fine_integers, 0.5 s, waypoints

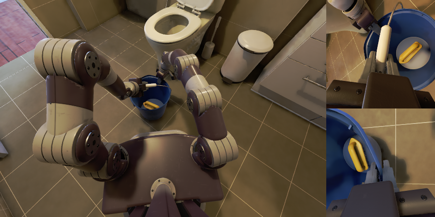R 601 -44 233, 5 22 -97, 78 -62 -10, 13. L 460 53 375, 60 -39 -70, -77 -2 -64, 22. Camera 5 -6 972, 45 -4 -89, -10 -100 0
60101,-4375,23300,-26672,-12782,-2134,1326,45992,5342,37481,-17940,20437,-10998,2244

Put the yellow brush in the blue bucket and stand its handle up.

60111,-4375,23300,-26664,-12829,-2154,866,48973,5323,38049,-17922,20413,-11021,1983
